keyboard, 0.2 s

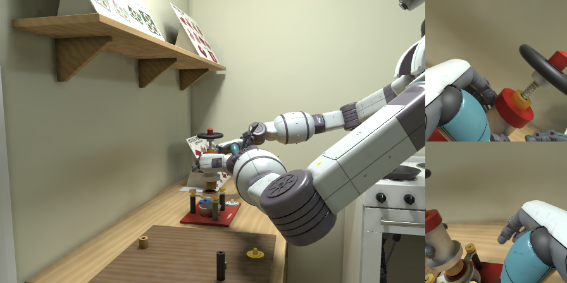R 37 284 1440, -22 69 -69, -97 -7 24, 61, tips 22 2 154, 22 113 155, 8 55 93. L -10 251 1312, -7 34 94, 100 1 7, 41, tips 22 -25 153, 30 -86 154, 6 -87 155. Base. Camera 457, 0 12 99, 100 1 0

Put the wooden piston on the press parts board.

R> a5 f3 s5 k6 q1 j1 thumb 0 -3 -2 index 0 4 -2 middle 0 0 3 L> x15
